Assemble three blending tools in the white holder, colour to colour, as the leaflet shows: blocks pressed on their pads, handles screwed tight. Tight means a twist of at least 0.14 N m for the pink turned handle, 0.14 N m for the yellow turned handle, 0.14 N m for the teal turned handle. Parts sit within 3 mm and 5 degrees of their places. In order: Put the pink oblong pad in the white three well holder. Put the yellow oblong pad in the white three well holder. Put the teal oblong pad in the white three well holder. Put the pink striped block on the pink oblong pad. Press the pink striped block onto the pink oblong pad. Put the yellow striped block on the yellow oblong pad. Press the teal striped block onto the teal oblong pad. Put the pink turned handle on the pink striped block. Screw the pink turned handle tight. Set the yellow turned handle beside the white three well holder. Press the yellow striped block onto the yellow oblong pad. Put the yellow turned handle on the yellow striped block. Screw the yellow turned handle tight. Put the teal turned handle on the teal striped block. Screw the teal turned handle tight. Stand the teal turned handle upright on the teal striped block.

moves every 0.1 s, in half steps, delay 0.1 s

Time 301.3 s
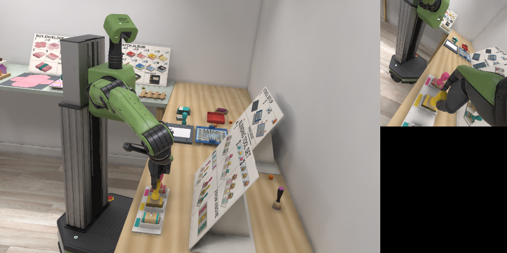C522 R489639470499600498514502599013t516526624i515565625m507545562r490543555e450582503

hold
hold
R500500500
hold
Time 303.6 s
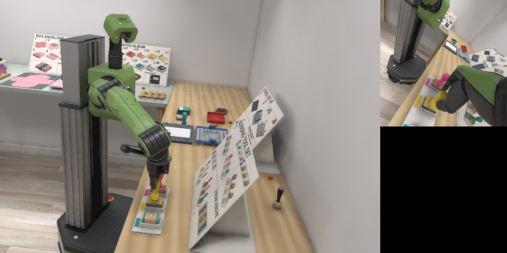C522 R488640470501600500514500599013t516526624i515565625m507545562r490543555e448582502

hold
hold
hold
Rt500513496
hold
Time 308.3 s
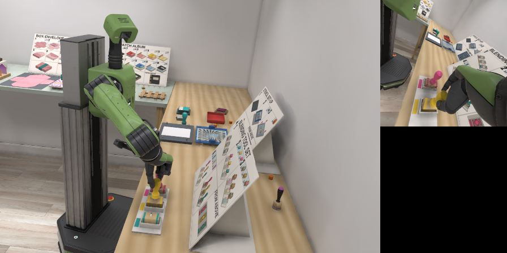C522 R489638470501600504545496589013t515527624i515565625m507545562r490543555e439578500

R499504504501500499500
R499506504
R500506503
R501506501500502500500
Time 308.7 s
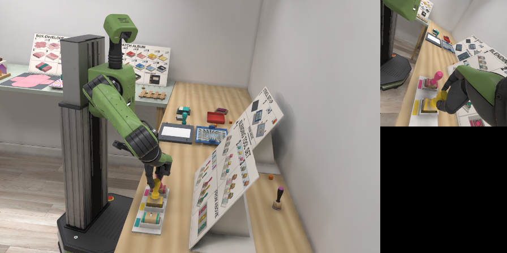C522 R488639470502600505545495589013t515527624i515565625m507545562r490543555e438579500

R500500500500500500500
hold
R500500500500500500500
hold
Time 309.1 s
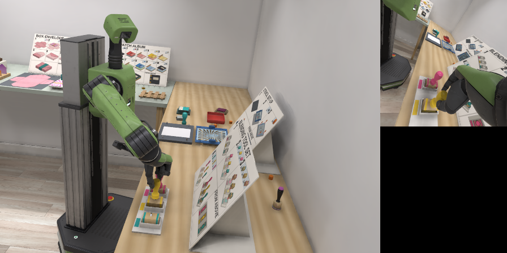C522 R488639470502600505545495589013t515527624i515565625m507545562r490543555e438579500

hold
hold
R500498500
R500494500
hold
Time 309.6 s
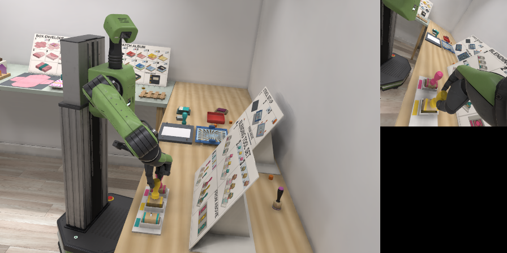C522 R488639470502600505545495589013t515527624i515565625m507545562r490543555e438578500

hold
hold
R501500501500502500500
hold
R501502499500504500500
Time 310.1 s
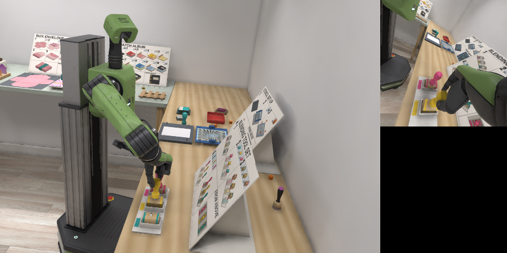C522 R489638470502600505546495589013t515527624i515565625m507545562r490543555e438578500

R500504497500504500500
R501506499500504500500
R500506500
R500506503
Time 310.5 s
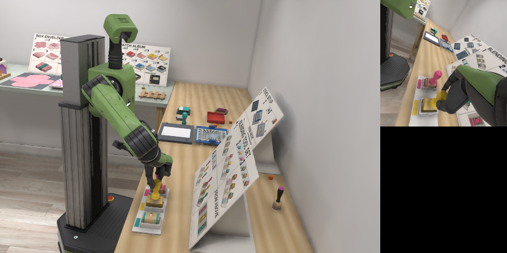C522 R489639470502600505548495588013t515527624i515565625m507545562r490543555e437578500

R500506503
R500506500
R500500500
hold
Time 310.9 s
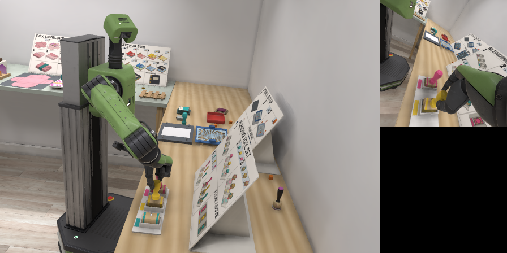C522 R489640470502600505548495588013t515527624i515565625m507545562r490543555e437579500

hold
hold
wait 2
R500494500
R501488501
